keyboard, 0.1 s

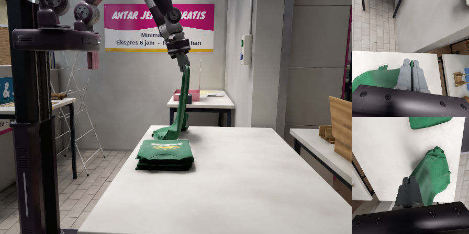R 32 54 1435, 21 98 5, -98 21 7, 3. L 58 38 1762, 47 72 52, 88 -36 -30, 6. Base. Camera 400, 0 18 98, 100 -1 0

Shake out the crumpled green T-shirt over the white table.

R> d7 f6 s1 x2 L> d8 f6 x3
